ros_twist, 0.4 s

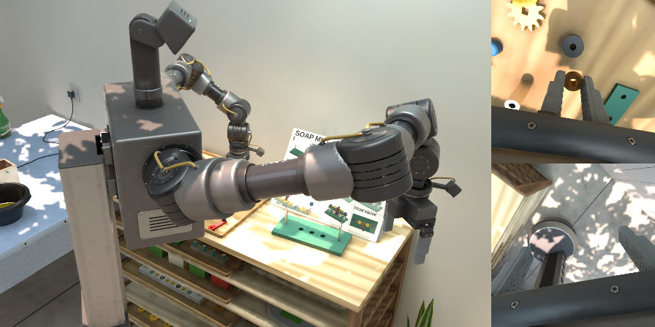R 531 -352 374, 0 0 -100, 0 -100 0, 110. L 419 507 64, 1 0 -100, -65 -76 0, 22. Base. Camera -66 -1075 1029, 27 84 -47, 95 -30 2

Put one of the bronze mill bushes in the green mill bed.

right_twist: {linear: {x: 0.000, y: 0.000, z: 0.000}, angular: {x: 0.00, y: 0.00, z: 0.00}}
right_gripper: {position: 0.110}
left_twist: {linear: {x: 0.114, y: -0.208, z: 0.053}, angular: {x: 0.00, y: 0.01, z: -0.05}}
left_gripper: {position: 0.013}
cmd_vel: {linear: {x: 0.000, y: 0.000}, angular: {z: 0.000}}
